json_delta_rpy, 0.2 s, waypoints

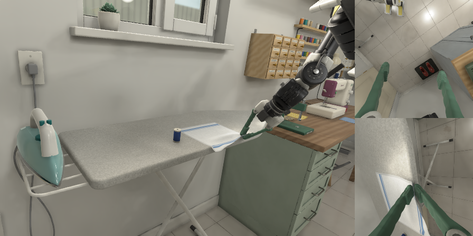R 182 -654 896, 41 -39 -82, -60 57 -57, 2. L 507 401 1150, 0 0 -100, 0 100 0, 124. Camera 405 237 1222, 7 -95 -31, -99 -10 9

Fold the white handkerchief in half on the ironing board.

{"right": {"position": {"x": 4.2, "y": -3.5, "z": 14.8}, "rotation": {"roll": 9.1, "pitch": 9.3, "yaw": 0.3}, "grip": 0.00}, "left": {"position": {"x": 0.1, "y": 0.2, "z": -0.1}, "rotation": {"roll": -0.1, "pitch": 0.0, "yaw": 0.0}}}
